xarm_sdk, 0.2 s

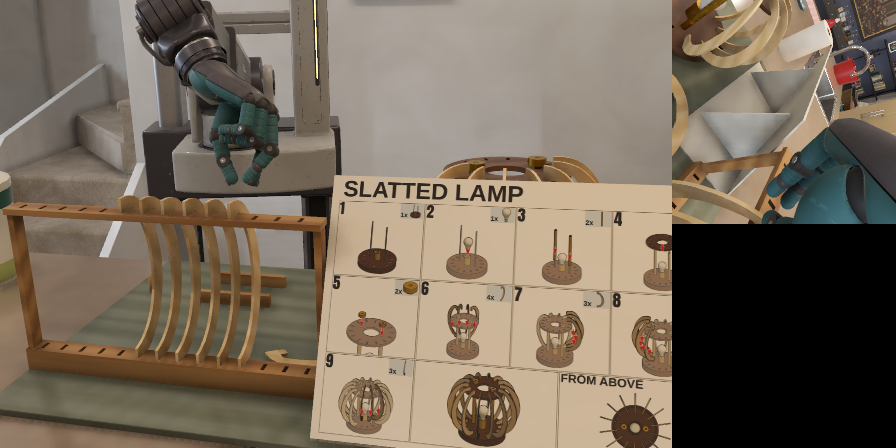R 811 99 1195, 43 -12 -90, 26 97 0, 9, tips 15 35 122, 23 60 122, 6 59 123, -9 31 78, -18 32 71. Base. Camera 1697 202 1412, -95 1 -30, 2 100 -3
arm.set_servo_cartesian([810.7, 99.4, 1195.4, 179.9, 26.5, 164.8])
arm.set_gripper_position(85)
arm.move_thumb(15.1, 35.3, 121.9)
arm.move_index(23.3, 59.8, 122.3)
arm.move_middle(6.3, 59.4, 122.8)
arm.move_ring(-8.6, 31.1, 78.3)
arm.move_little(-18.1, 32.3, 70.9)
base.move(0.0, 0.0, 0.0)

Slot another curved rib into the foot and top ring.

arm.set_servo_cartesian([817.8, 97.8, 1180.5, 179.8, 26.9, 164.7])
arm.move_thumb(14.9, 35.9, 122.2)
arm.move_index(23.3, 58.9, 122.2)
arm.move_middle(6.3, 59.3, 122.9)
arm.move_ring(-9.1, 31.2, 78.1)
arm.move_little(-17.8, 32.0, 71.1)
base.move(0.0, -0.2, 0.0)
